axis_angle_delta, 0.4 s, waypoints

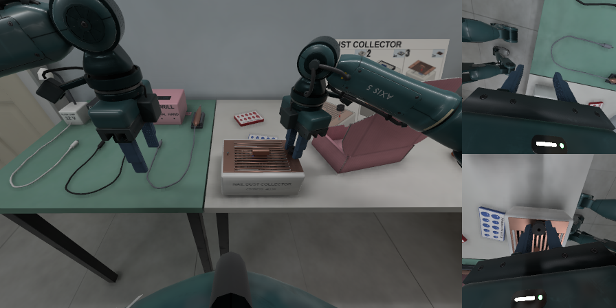R 466 -156 96, -1 -1 -100, -95 -31 1, 26. L 378 161 161, 0 0 -100, 100 1 0, 60. Base. Head 0 42. Camera 113 0 399, 74 0 -67, 0 -100 0

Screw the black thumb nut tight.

right position: 0.0 0.0 0.0; rotation: 0.00 0.00 -1.00 18.3; gripper: 2.3
left rotation: -0.40 0.85 -0.33 0.1
base: 0.0 0.0 0.0
head: 0.1 0.0
